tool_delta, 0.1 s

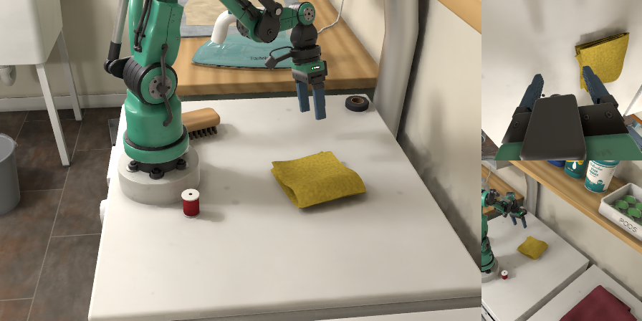R 143 496 888, 17 95 -25, 28 -29 -91, 63. Camera 1428, 1 57 82, 100 -1 0

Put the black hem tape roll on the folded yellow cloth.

R543470494509504507513
